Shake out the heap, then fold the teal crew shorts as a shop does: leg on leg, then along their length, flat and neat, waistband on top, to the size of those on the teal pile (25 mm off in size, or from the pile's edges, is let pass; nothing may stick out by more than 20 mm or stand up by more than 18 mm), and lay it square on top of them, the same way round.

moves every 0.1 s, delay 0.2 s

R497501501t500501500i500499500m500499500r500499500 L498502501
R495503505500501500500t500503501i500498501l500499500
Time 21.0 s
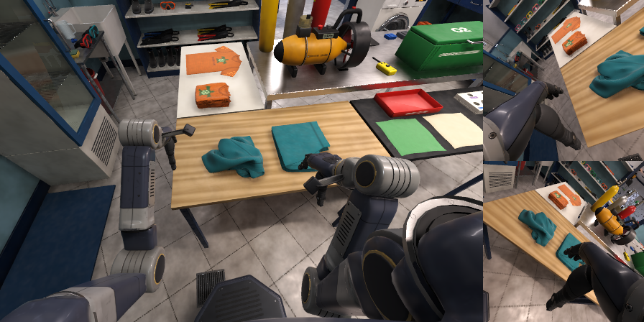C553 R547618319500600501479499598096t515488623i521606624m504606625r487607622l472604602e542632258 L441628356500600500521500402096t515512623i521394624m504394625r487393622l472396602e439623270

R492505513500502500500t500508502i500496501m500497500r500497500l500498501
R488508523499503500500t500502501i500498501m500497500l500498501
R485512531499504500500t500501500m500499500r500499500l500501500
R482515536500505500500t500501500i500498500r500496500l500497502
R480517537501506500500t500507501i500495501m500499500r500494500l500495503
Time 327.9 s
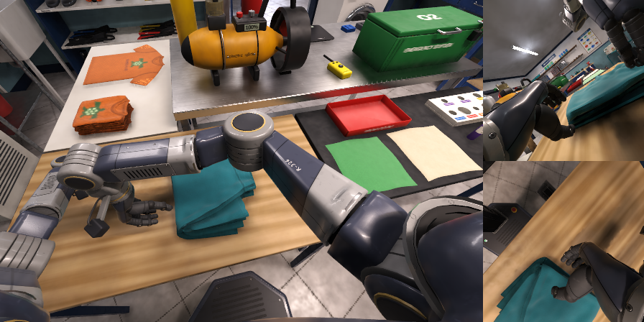C553 R446628302563575518427566480057t515511624i521583626m504583625r488584621l472586609e504568313 L426637347569569520433572481053t515487625i521419626m504419625r487418622l473416609e395599267

R539476507496500513500t500497500i500503500m500502500r500502500l500502500e559502522
R540483508495500513500m500502500r500502500l500501500
R543489508495500512500t500498500i500502500m500502500r500502500l500501500
R545492509496500512500t500497500i500502500m500503500r500503500l500502499
R547493509496501512500t500498500m500502500r500502500e569515494
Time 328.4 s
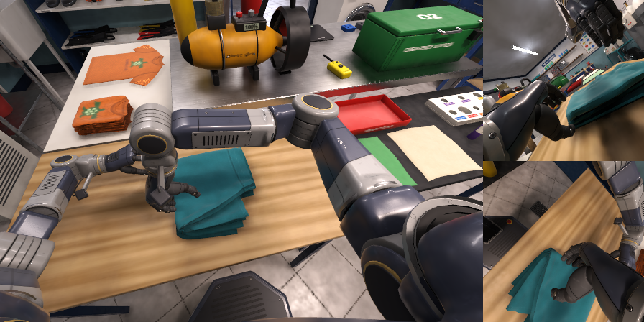C553 R465615305541590512413543476063t515508624i521586626m504586625r488586621l472589609e536569327 L426637347569569520433572481053t515487625i521419626m504419625r487418622l473416609e395599266

R549493509496500511500t500498500i500502500m500502500r500502500l500502499e569517486
R550494511497500511500e567521476
R550496511496500511500t500498500i500502500m500502500r500502500l499505498e564524467
R550497511496500511500t500498500e559524460
R549497512496500511500t500497500i500502500m500502500r500502500l499505498e551524455
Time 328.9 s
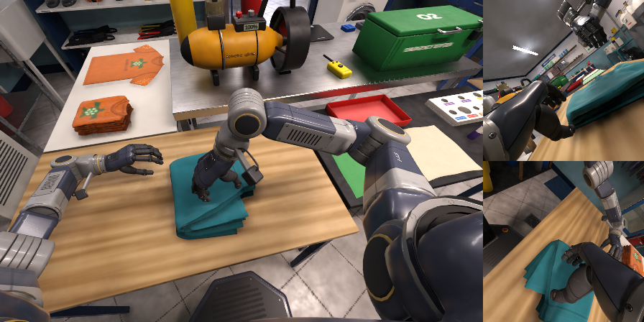C553 R487612310521598506406522474068t515505624i521588626m504588625r487589621l473588610e573579320 L425637347569569520433572481053t515487625i521419626m504419625r487418622l473416609e395599266

R548498513496500512500e541524451
R546500513496500512500t500498500i500502500m500502500r500502500l499505498e532523451
R545504514496500512500i500502500m500502500r500502500e522521454
R545507515496500512500t500498500i500503500m500503500r500503500l499506498
R544511515496500512500r500502500
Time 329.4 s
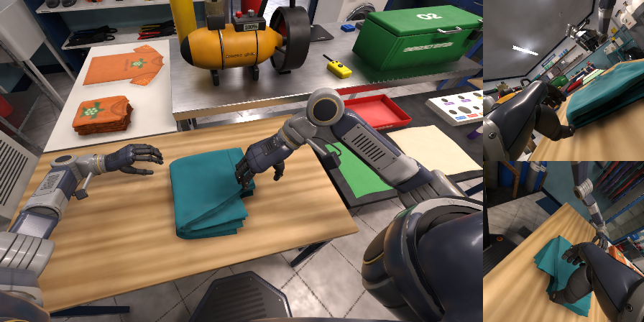C553 R515611317495600499404495473074t515502624i521591626m504591625r487592621l473589609e599593294 L425637347569569520433572481053t515487625i521419626m504419625r487418622l473416609e394599267

R543514516496500512500t500497500i500502500m500502500r500502500l500505498
R542518517496500512500e500511479
R541521517496500512500t500498500i500502500m500502500r500502500l500502499e500507486
R539522516496500512500e499504494
R536521515497500511500t500499500
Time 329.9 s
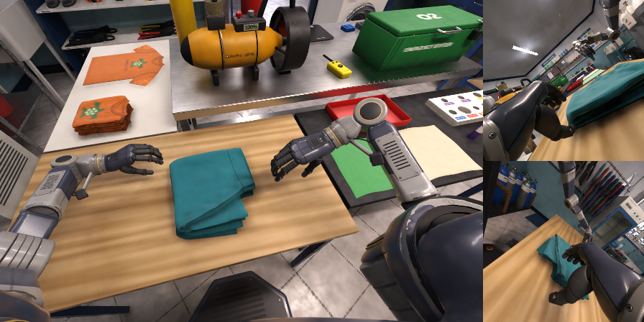C553 R536618325473596492408471475080t515499624i521594626m504594625r487595621l473595607e603603275 L425637347569569520433572481053t515487625i521419626m504419625r487418622l473416609e394599267

R529518513498500508500r500501500
R521514510498499506500e502494508
R511508505499499503500e504492507
hold
hold
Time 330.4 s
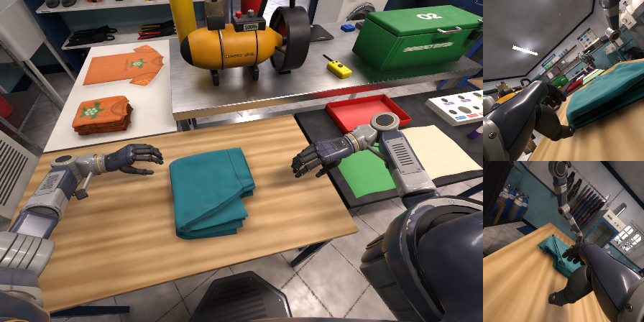C553 R553628333454588487416452477083t515498624i521595626m504595625r487596622l473594607e602603274 L425637347569569520433572481053t515487625i521419626m504419625r487418622l473416609e394599267

R500499499
hold
L501498498499500501500t500501500i500499500m500499500r500499500
L504492498499498504500e491498488
L507485496498496506500t500503500i500498500m500498500r500498500l500498500e486499477
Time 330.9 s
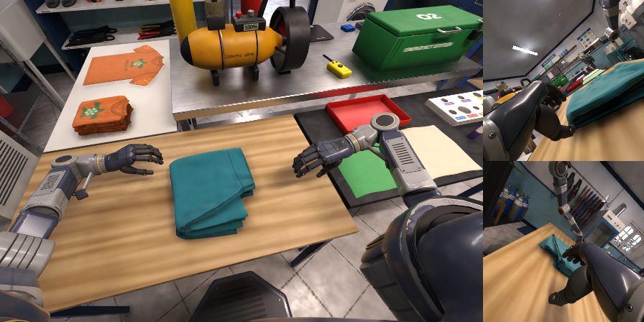C553 R554629333454588487416452476083t515498624i521595626m504595625r487596622l473594607e603602275 L425637347569569520433572481053t515487625i521419626m504419625r487418622l473416609e394599267

L511479494497494508500i500498500e484499472
L516477493497492510500t501504500i500497500m500497500r500497500l500498500
L520478492497492512500l500498500
L524483491496491512500t500503500i500497500m500497500r500497500l500497500
L527490490495489510500t500502500
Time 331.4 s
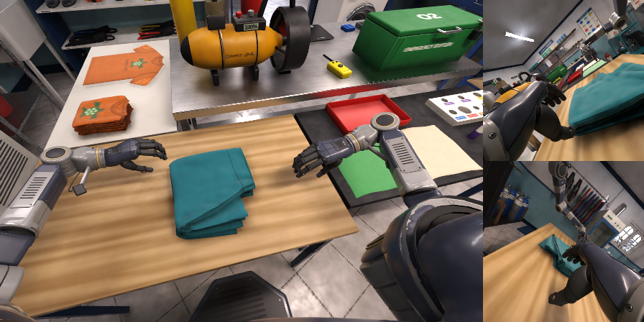C553 R554628333454588487415452476083t515498624i521595626m504595625r487596622l473594607e603602275 L431628345555580522426560470060t515491625i521416626m504416625r487415622l473413609e387598254

L532496489495488508500t500503500i500497500m500497500r501497500l500498500e491491484
L537499487495488507500e489485490
L540499486495488507500t500503500i500497500m500497500r500497500l500498499
L539499487495489506500
L537500488496490505500e487459520
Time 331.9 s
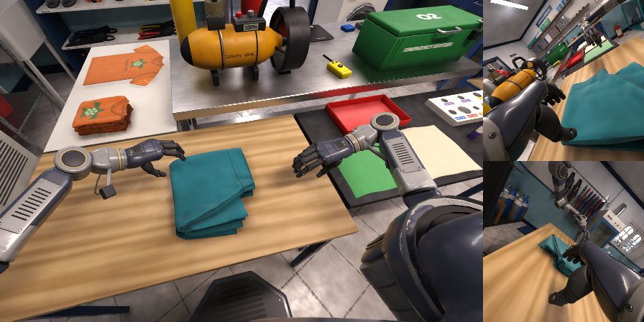C553 R554629333454588487415452476083t515498624i521595626m504595625r487596622l473594607e603602275 L447626339534591523425541449067t515494625i521412626m504412625r488412622l473411609e381593245

L535501487496491504500t500502500i500498500m500498500r500498500l499496499e492460527
L534500487496492504500e502486524
L533500488496492504500
L535501489496491504500t500502500i500498500m500498500r500498500l499497499
L540502489495489506500
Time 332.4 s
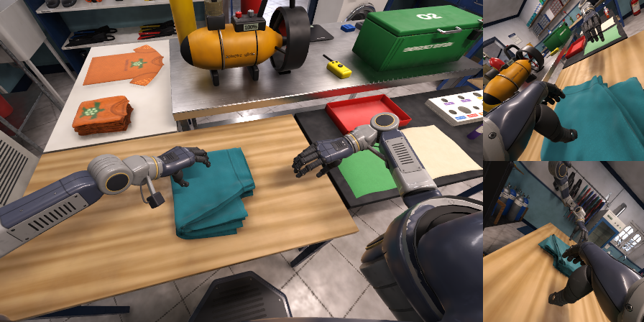C553 R553629333454588487415452476083t515498624i521595626m504595625r487596622l473594607e603602275 L467626332521596520431529434072t515497625i521409626m504409625r487409622l473409608e377577254

L543503488495487507500t500503500i500497500m500497500r500497500l500497499
L541504489495486508500
L536505491495487508500t500503500i500498500m500498500r500498500l500498499e543514543
L530508493495488507500e540507537
L523514494496490505500t500501500m500499500e535507526
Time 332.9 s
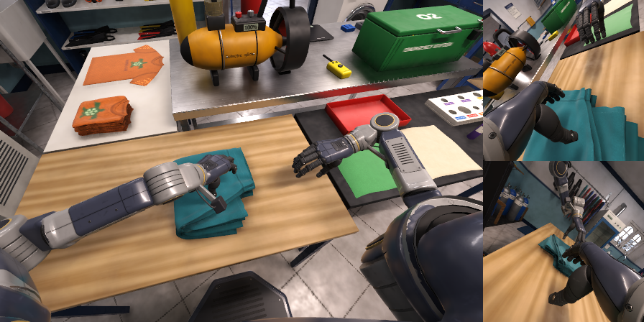C553 R553629333454588487415452476083t515498624i521595626m504595625r487596622l473594607e603602275 L486628326507599514443516419078t515500625i521407626m504407625r487406622l472405607e394594271

L517525495497493504500
L512531497498495503500
L508528498499497502500
L504520498499498501500
L501509498
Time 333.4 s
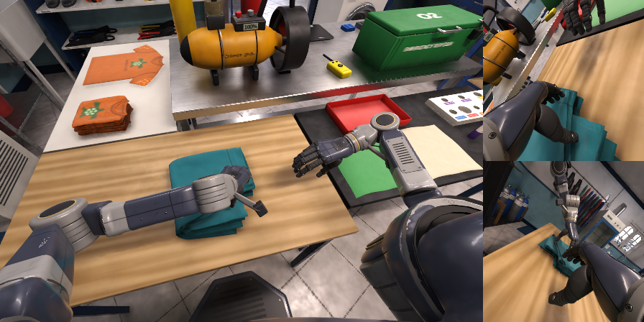C553 R553628333454588487415452476083t515498624i521595626m504595625r487596622l473594607e603602275 L498640324495600507457504410081t515501625i521406626m504405625r487405622l473406608e411599283

L500502499
hold
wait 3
L498500499
hold
L498500499
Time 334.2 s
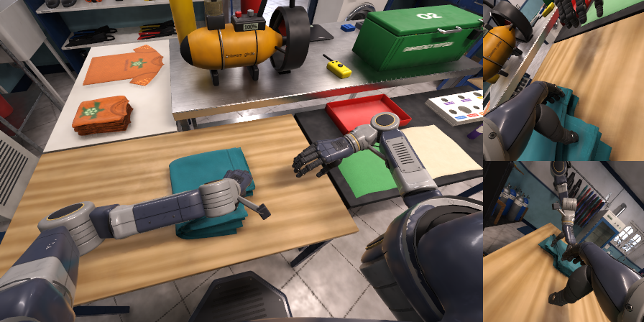C553 R553628333454588487415452476083t515498624i521595626m504595625r487596622l473594607e603602275 L499644324495600506459503409081t515501625i521406626m504405625r487405622l473406608e413602282

hold
L499499499
hold
L499501499
L499503499
L499503499
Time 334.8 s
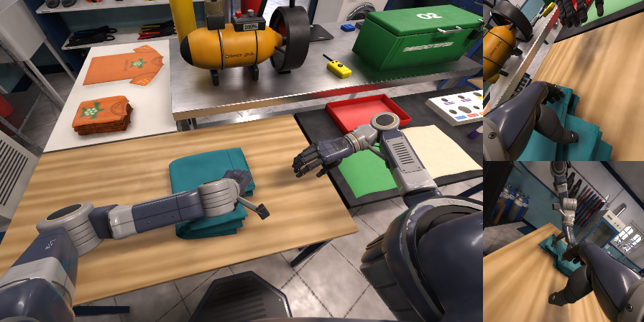C553 R553628333454588487415452476083t515498624i521595626m504595625r487596622l473594607e603602275 L499644324495600506459503409081t515501625i521406626m504405625r487405622l473406608e413602282

L499503499
L499504500
L499504500
hold
Lt500499500
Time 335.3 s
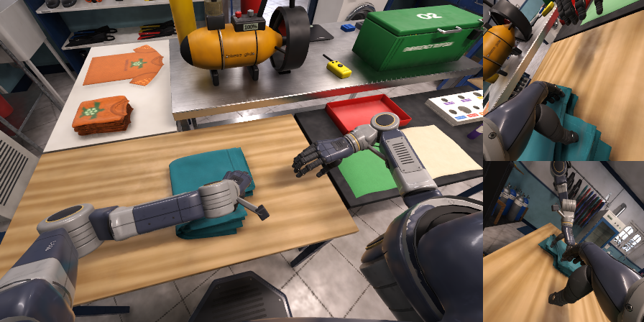C553 R553628333454588487415452476083t515498624i521595626m504595625r487596622l473594607e603602275 L499646324495600506459503409081t515502624i521406626m504406625r487405622l473406608e413602281

hold
Li499499499
L499502499t500498500
hold
Lm500499500
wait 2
Li500499501m501498500r500499500l500497499
L499502499500499500500
L499502498t500500501i500498501m501497500r500498500l500497499
L499502498501499500500
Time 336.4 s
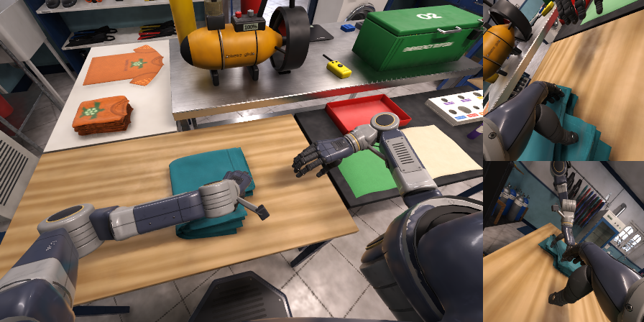C553 R553628333454588487415452476083t515498624i521595626m504595625r487596622l473594607e603602275 L499646324495600506459503409082t515502624i521404625m504405625r487405622l473405607e413602282

L499503498500498500500t501502501i500497500m500497500r500498500l500498499
L499503498t501502500
L499503497500499500500t502504499i501497499m500497500r500498500
L499503497501499500500t502505499l499498499
L499503497500498500500t502507499i500497499m499497500
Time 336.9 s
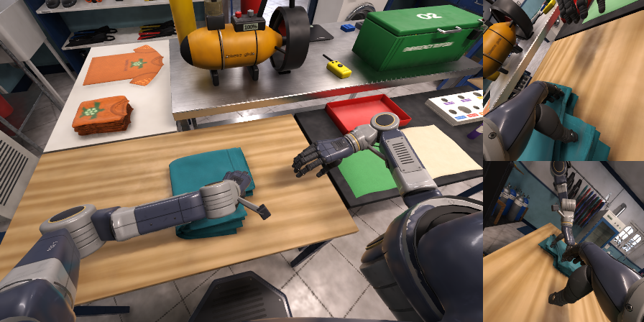C553 R553628333454588487415452476083t515498624i521595626m504595625r487596622l473594607e603602275 L498646323494600506461503408084t514501625i521402626m504402625r487403622l473403606e413603281

L500503496500498500500t502507499m499498500
Lt503508499i500497500m499498500r500498499l499497499
L500503496500499500500t503508499i500498500
Lt504509498i500498500m500498500r500498500l500497498
L500503496500498500500m500499500l500498499
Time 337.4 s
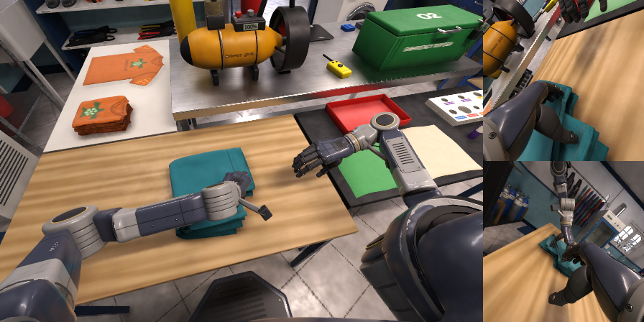C553 R553628333454588487415452476083t515498624i521595626m504595625r487596622l473594607e603602275 L498646323494600506463503407089t513504625i521399625m504399625r487401622l472403606e414604281

L500503496t504507498m500498500r500499500l500498499
L500503496500498499500t505506499i500499500l500499500
hold
L499503496500499500500m499500500
Lt504502500
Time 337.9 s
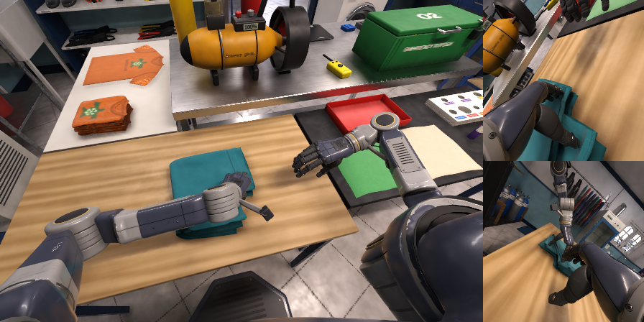C553 R553628333454588487415452476083t515498624i521595626m504595625r487596622l473594607e603602275 L499646322494600506466503406096t514510624i521397625m504397625r487399621l472399604e415604281

Lt502494502i500502501m500502501r500504500l500503501
Lt501491502i500504501m500503500
Lt501490502i500505501l500502501
Lt502490502m500503500
Lt502492502m500503501r500501500l500501501
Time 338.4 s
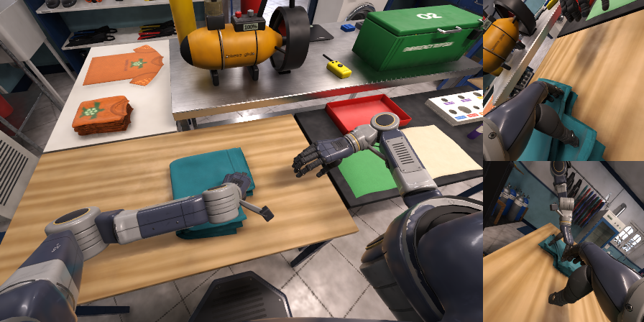C553 R553628333454588487415452476083t515498624i521595626m504595625r487596622l473594607e603602275 L498646322494600506466503406096t513508624i521398625m504397625r487402621l472402605e415604281

Lt502494501r500502500
L499499500t502497501i500501500m500502500
L500497499i499500500m500501500
L500494499t502499500i500499500
L500488499t501500500
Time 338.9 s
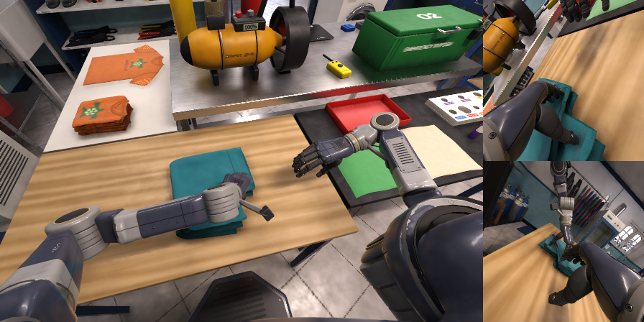C553 R553628333454588487415452476083t515498624i521595626m504595625r487596622l473594607e603602275 L498645322494600505466503406090t514505625i521401626m504399625r487404621l472403606e415604281

L499483500
L499481501
L498482504t500503499i500499500m500499500r500494500l500496498
L497483508
L500506496
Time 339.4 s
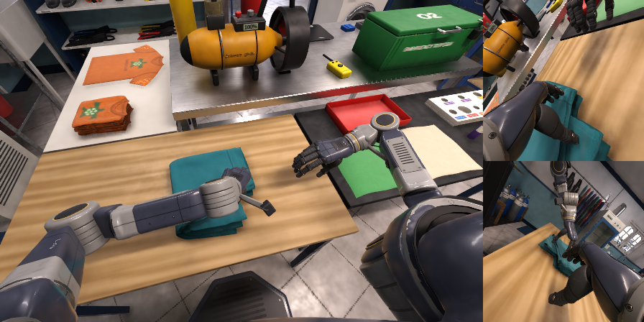C553 R553628333454588487415452476083t515498624i521595626m504595625r487596622l473594607e603602275 L498638322494600506466503406090t515505625i521399626m504399625r487404621l472403606e415603283

hold
hold
hold
hold
Lt505498501i500498499
Lt534477501i501487495m500491499r500496500
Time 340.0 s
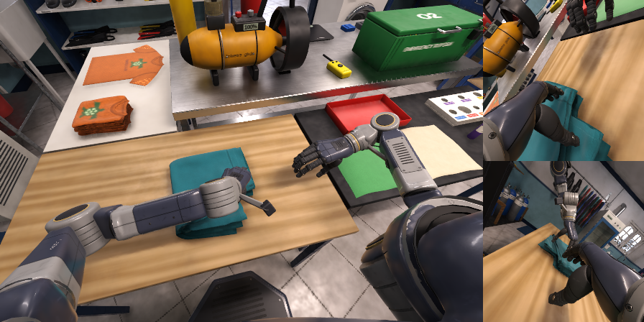C553 R553628333454588487415452476083t515498624i521595626m504595625r487596622l473594607e603602275 L498639322494600506466503406094t515507624i521398626m504399625r487398621l472399604e416603282

Lt556448488i503470484m500480497r499488497l497495497
Lt553422468i505463476m500458484r497472489l494490494
Lt518414453i505469475m501462483r496466481l490483487
Lt489435461i503484485r496472481l491484486
L499500499m501488489l493487486
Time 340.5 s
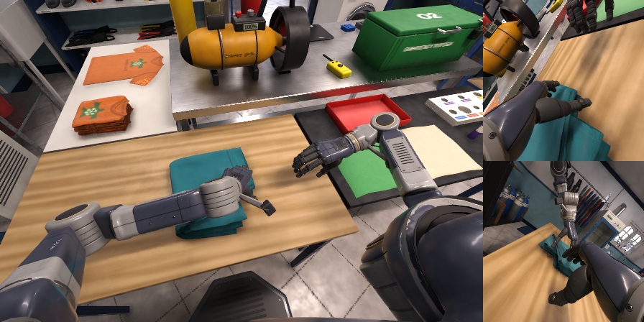C553 R553628333454588487415452476083t515498624i521595626m504595625r487596622l473594607e603602275 L498639322494600506466503406073t570463615i524373613m504377622r486385618l470396603e416603282

Lt487489494i500497496m500494493r499493493
Lt492495498
L497499500500501499500m500498498r500498498
L493498502501504498500i500500499
L488496504502507497500i500500499
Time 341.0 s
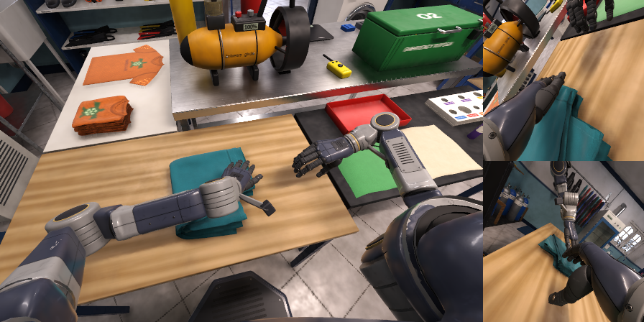C553 R553628333454588487415452476083t515498624i521595626m504595625r487596622l473594607e603602275 L498639322494600506466503406030t558398575i526358600m504347602r482356598l461380589e415603282

L483495506503510496500e472493486
L480496508504512495500t500500499i500499499e467490482
L478497510504513495500i501496495
L477498511503513494500
L476500513503513494500
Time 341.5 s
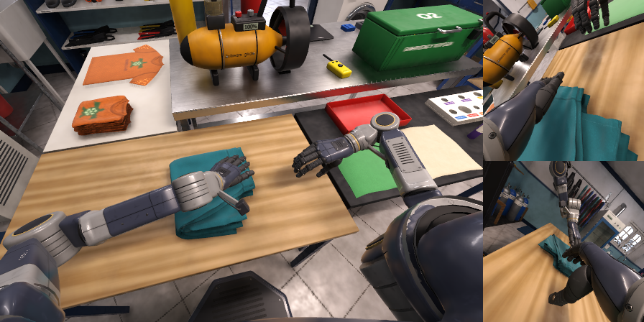C553 R553628333454588487416452476083t515498624i521595626m504595625r487596622l473594607e603602275 L491637326502599511451511414027t556396574i526361602m505347602r482355597l460380588e403600276

L475502514504513494500
L474503515504514494500i500497496
L475503515504513494500t499500500e477459499
L478502514503510495500e484463503
L480503513502509496500e492481500
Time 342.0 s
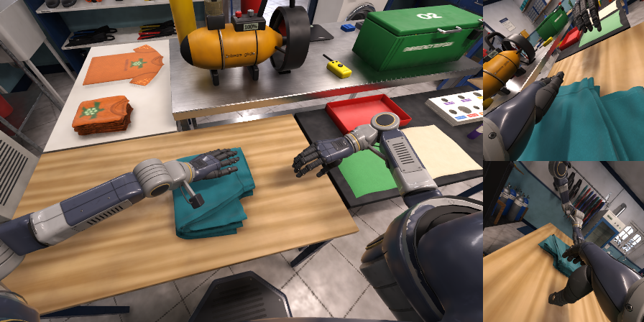C553 R554628333454588487415452476083t515498624i521595626m504595625r487596622l473594607e603602275 L478638335516598515432522430028t556396574i526360601m505347602r482355597l460379588e387589267

L481504513503509496500t500499500e498507491
L481505513503509495500t499499500e505532483
L481505512503511495500t500500501
L480507513504513495500
L479509514504514495500
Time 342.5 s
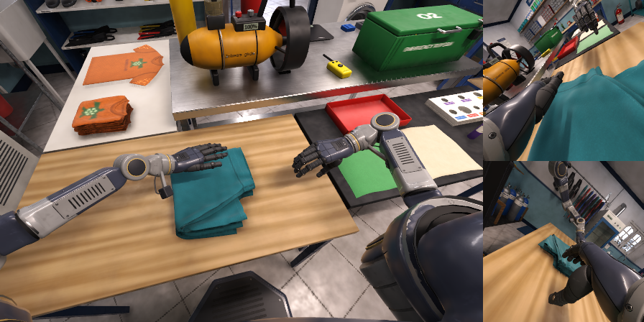C553 R553628333454588487415452476083t515498624i521595626m504595625r487596622l473594607e603602275 L467640343527595516423531444027t555396574i526360601m505347602r482355597l460379588e384586263

L479511514504514494500
L480513513504513494500
L484518510504511495500
L487523508503509497500
L491523506502506498500
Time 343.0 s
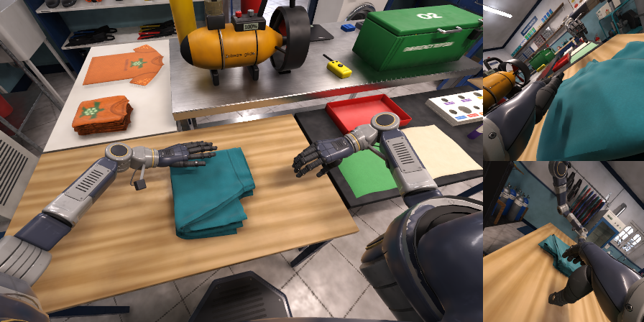C553 R554628333454588487415452476083t515498624i521595626m504595625r487596622l473594607e603602275 L458645350540590514416543465028t555396575i526360601m505347602r482355597l460379588e393599264

L494519504501504499500e512500515
L497511501e506498509
L498503500
hold
hold
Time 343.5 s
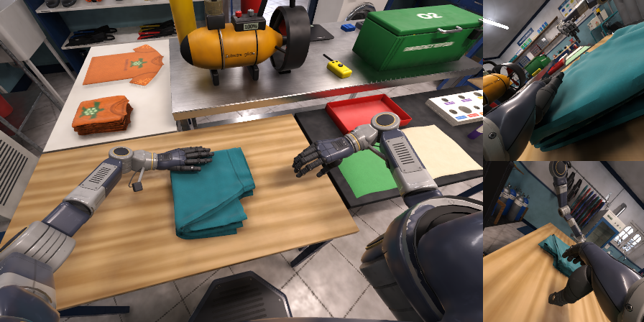C553 R554628333454588487415452476083t515498624i521595626m504595625r487596622l473594607e603602275 L454656353546588512415547476028t555396575i526360601m505347602r482355597l460379588e400601271

hold
L500502499
L500504499
L500504498
L500503498
L500504499
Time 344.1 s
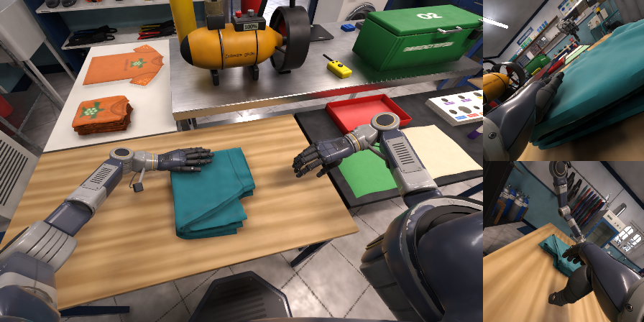C553 R554628333454588487415452476083t515498624i521595626m504595625r487596622l473594607e603602275 L453657353545588512415547476028t555396575i526360601m505347602r482355597l460379588e400602271

L500504499
L500504499
L500504499
L500504499
L499504499
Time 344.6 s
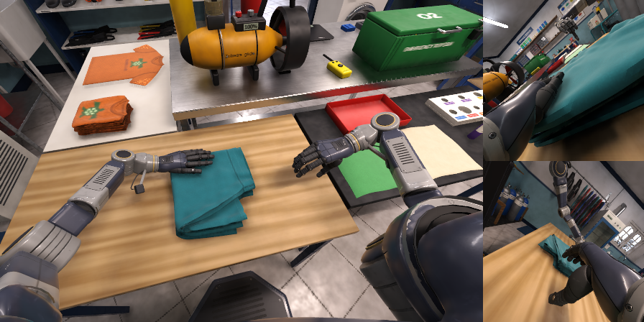C553 R554628333454588487415452476083t515498624i521595626m504595625r487596622l473594607e603602275 L454659353545588512415547476028t555396575i526360601m505347602r482355597l460379588e402602272

L499504499
L500504499t500500499i501497496
L500504499i501497495
L500504498i501497495
L500503498i500499497
